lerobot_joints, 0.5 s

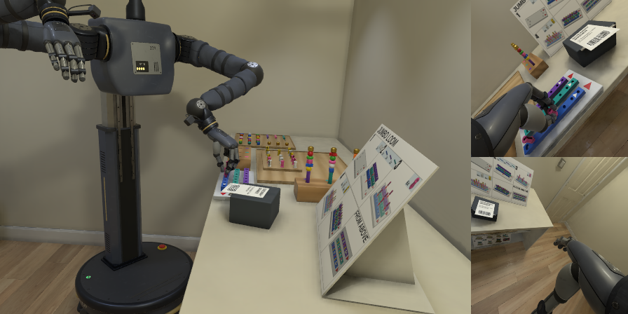R joints 67 97 -48 130 78 -77 46, 415 -400 351, 0 0 -100, 98 -18 0, 96, tips 15 -30 113, 21 123 113, 4 124 114, -13 124 110, -29 118 91. L joints 75 16 -109 100 35 -89 122, 512 43 62, 6 0 -100, -90 -43 -5, 2, tips 15 -39 124, 24 -56 126, 6 -56 125, -10 -42 56, -22 -42 51. Torso joints 750. Base. Camera 1311 -761 410, -66 70 -26, 72 69 4
{"right_j1.pos": 67.5, "right_j2.pos": 96.7, "right_j3.pos": -48.3, "right_j4.pos": 129.6, "right_j5.pos": 78.2, "right_j6.pos": -76.8, "right_j7.pos": 45.7, "right_grip.pos": 100, "right_thumb_x.pos": 14.9, "right_thumb_y.pos": -29.9, "right_thumb_z.pos": 112.7, "right_index_x.pos": 21.3, "right_index_y.pos": 122.9, "right_index_z.pos": 113.3, "right_middle_x.pos": 4.2, "right_middle_y.pos": 124.0, "right_middle_z.pos": 114.4, "right_ring_x.pos": -12.6, "right_ring_y.pos": 124.1, "right_ring_z.pos": 110.0, "right_little_x.pos": -28.9, "right_little_y.pos": 118.4, "right_little_z.pos": 91.1, "left_j1.pos": 75.3, "left_j2.pos": 16.4, "left_j3.pos": -109.4, "left_j4.pos": 100.3, "left_j5.pos": 34.7, "left_j6.pos": -89.1, "left_j7.pos": 122.2, "left_grip.pos": 3, "left_thumb_x.pos": 15.1, "left_thumb_y.pos": -38.6, "left_thumb_z.pos": 123.7, "left_index_x.pos": 24.0, "left_index_y.pos": -56.4, "left_index_z.pos": 125.5, "left_middle_x.pos": 6.2, "left_middle_y.pos": -55.6, "left_middle_z.pos": 124.8, "left_ring_x.pos": -10.4, "left_ring_y.pos": -42.3, "left_ring_z.pos": 56.2, "left_little_x.pos": -21.9, "left_little_y.pos": -41.8, "left_little_z.pos": 51.3, "t1.pos": 749.7, "forward.pos": 0.0, "left.pos": 0.0, "turn_left.pos": 0.0}

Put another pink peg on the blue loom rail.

{"right_j1.pos": 67.4, "right_j2.pos": 96.7, "right_j3.pos": -48.3, "right_j4.pos": 129.6, "right_j5.pos": 78.2, "right_j6.pos": -76.8, "right_j7.pos": 45.7, "right_grip.pos": 100, "right_thumb_x.pos": 14.8, "right_thumb_y.pos": -30.2, "right_thumb_z.pos": 112.5, "right_index_x.pos": 21.3, "right_index_y.pos": 123.4, "right_index_z.pos": 112.8, "right_middle_x.pos": 4.3, "right_middle_y.pos": 123.5, "right_middle_z.pos": 114.2, "right_ring_x.pos": -12.5, "right_ring_y.pos": 123.9, "right_ring_z.pos": 110.5, "right_little_x.pos": -29.2, "right_little_y.pos": 119.6, "right_little_z.pos": 89.8, "left_j1.pos": 75.1, "left_j2.pos": 16.3, "left_j3.pos": -109.6, "left_j4.pos": 100.1, "left_j5.pos": 34.1, "left_j6.pos": -88.9, "left_j7.pos": 122.2, "left_grip.pos": 0, "left_thumb_x.pos": 15.8, "left_thumb_y.pos": -45.9, "left_thumb_z.pos": 121.2, "left_index_x.pos": 22.9, "left_index_y.pos": -51.9, "left_index_z.pos": 124.1, "left_middle_x.pos": 6.1, "left_middle_y.pos": -53.5, "left_middle_z.pos": 123.7, "left_ring_x.pos": -10.1, "left_ring_y.pos": -42.1, "left_ring_z.pos": 56.3, "left_little_x.pos": -21.6, "left_little_y.pos": -41.8, "left_little_z.pos": 51.2, "t1.pos": 749.8, "forward.pos": 0.0, "left.pos": 0.0, "turn_left.pos": 0.0}
